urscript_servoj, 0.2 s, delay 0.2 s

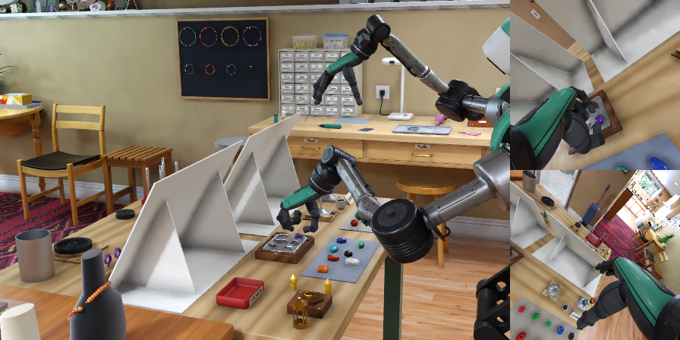R joints 88 55 -44 99 -113 100 -148, 539 -286 326, 0 0 -100, 100 0 0, 96, tips 15 -12 123, 21 106 124, 4 106 125, -13 107 122, -28 104 102. L joints 62 18 -61 91 25 -85 57, 573 4 37, 0 1 -100, -100 1 0, 12, tips 17 -28 107, 18 -65 108, 6 -44 66, -10 -42 58, -22 -41 53. Torso joints 255. Base. Camera 149 1463 583, 33 -91 -24, -94 -34 -3
servoj([1.5412, 0.9516, -0.7593, 1.7346, -1.9792, 1.7529, -2.5798]) # right
rq_move(0) # right
set_thumb([0.015, -0.012, 0.123]) # right
set_index([0.021, 0.106, 0.124]) # right
set_middle([0.004, 0.106, 0.125]) # right
set_ring([-0.013, 0.107, 0.122]) # right
set_little([-0.028, 0.104, 0.102]) # right
servoj([1.0806, 0.3222, -1.0725, 1.5966, 0.4346, -1.4818, 0.9975]) # left
rq_move(224) # left
set_thumb([0.017, -0.028, 0.107]) # left
set_index([0.018, -0.065, 0.108]) # left
set_middle([0.006, -0.044, 0.066]) # left
set_ring([-0.010, -0.042, 0.058]) # left
set_little([-0.022, -0.041, 0.053]) # left
set_torso([0.255])
set_base([0.000, 0.000, 0.0000])

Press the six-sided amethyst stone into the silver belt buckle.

servoj([1.0762, 0.3239, -1.0745, 1.5965, 0.4318, -1.4774, 0.9989]) # left
rq_move(247) # left
set_thumb([0.017, -0.034, 0.107]) # left
set_index([0.018, -0.060, 0.108]) # left
set_middle([0.006, -0.044, 0.074]) # left
set_ring([-0.010, -0.041, 0.066]) # left
set_little([-0.021, -0.039, 0.060]) # left
